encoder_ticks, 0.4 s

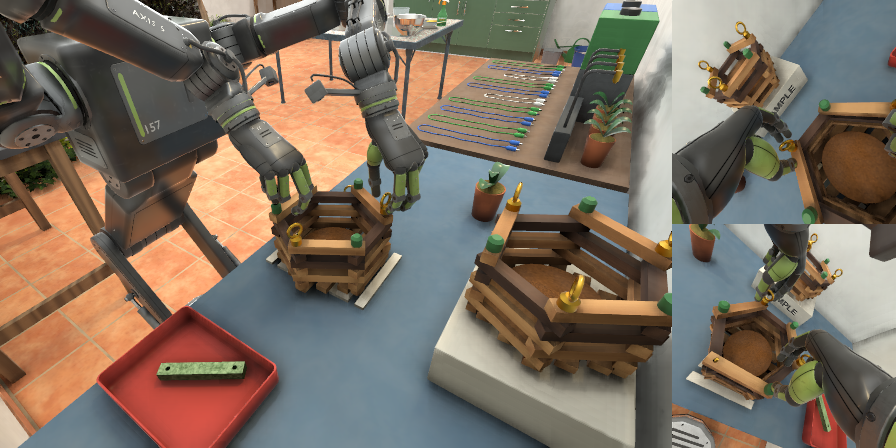R joints 134 14 -124 124 77 -60 111, 406 -24 148, 0 -1 -100, 100 1 0, 33, tips 13 24 124, 24 71 126, 7 72 126, -10 40 66, -21 39 60. L joints 110 30 -109 94 84 -57 49, 542 72 146, -10 2 -99, -93 34 10, 32, tips 14 -23 125, 25 -69 125, 6 -71 125, -10 -42 58, -22 -41 53. Torso joints 392. Base. Camera 758 -379 482, -45 64 -62, 83 56 -3
3574,2208,640,3463,2925,1367,3311,33,13,24,124,24,71,126,7,72,126,-10,40,66,-21,39,60,3303,2385,810,3123,3006,1394,2605,32,14,-23,125,25,-69,125,6,-71,125,-10,-42,58,-22,-41,53,392,0,0,2048

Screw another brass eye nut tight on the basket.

3566,2202,633,3466,2909,1368,3326,34,16,22,125,24,71,126,7,71,126,-10,40,66,-21,40,60,3293,2288,830,2935,3168,1231,2550,22,15,-30,125,23,-67,125,6,-68,125,-10,-41,66,-21,-39,60,391,0,0,2048
